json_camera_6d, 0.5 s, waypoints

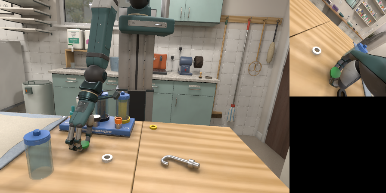R -201 153 562, -5 96 26, -26 24 -94, 34, tips 15 22 124, 21 71 125, 4 71 125. Base. Camera 325, 5 -96 -26
{"arm": {"position": [-0.201, 0.153, 0.562], "rotation": [0.965, 0.117, -0.236, -0.258, 0.242, -0.935], "gripper": 0.034, "thumb": [0.015, 0.022, 0.124], "index": [0.021, 0.071, 0.125], "middle": [0.004, 0.071, 0.125]}, "base": [0.000, 0.000, 0.000]}

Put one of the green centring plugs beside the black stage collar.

{"arm": {"position": [-0.201, 0.149, 0.561], "rotation": [0.965, 0.117, -0.237, -0.259, 0.242, -0.935], "gripper": 0.053, "thumb": [0.015, 0.011, 0.124], "index": [0.021, 0.082, 0.125], "middle": [0.004, 0.081, 0.125]}, "base": [0.000, 0.000, 0.000]}
